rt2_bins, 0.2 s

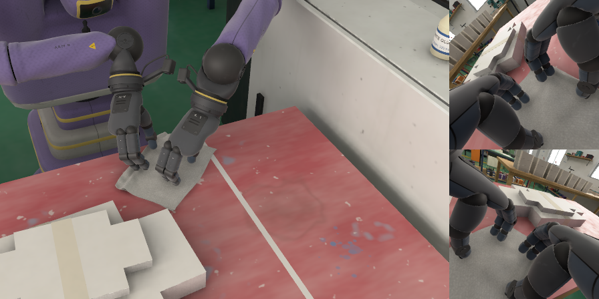R 591 4 833, 26 23 -94, 75 -66 5, 47, tips 17 9 105, 26 71 107, 7 71 107. L 649 53 830, -4 -1 -100, -54 84 1, 47, tips 17 -9 106, 26 -72 106, 7 -72 106. Camera 1275 -193 1451, -67 36 -65, 44 90 4

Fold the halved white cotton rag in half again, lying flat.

0 128 128 127 128 128 128 110 128 128 128 128 128 128 128 128 128 129 128 125 127 128 128 111 128 128 128 128 128 128 128 128 128
